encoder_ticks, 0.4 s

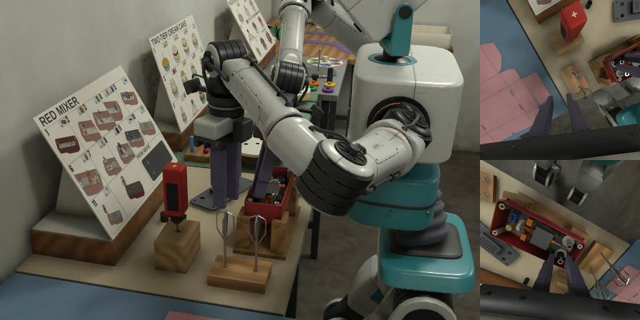R joints 129 -9 -108 103 -67 60 83, 326 119 962, 20 7 -98, -33 94 0, 25. L joints 118 73 -92 119 110 -108 28, 347 331 1048, 0 0 -100, -35 -94 0, 30. Torso joints 332. Base. Camera 114 1247 1549, 20 -89 -41, -97 -23 1
3517,1940,821,3215,1290,2732,2998,25,3392,2881,1005,3399,3300,822,2368,30,332,0,0,2048

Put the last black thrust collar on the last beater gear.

3479,1995,810,3112,1304,2793,2841,31,3392,2880,1005,3399,3300,822,2368,30,332,0,0,2048
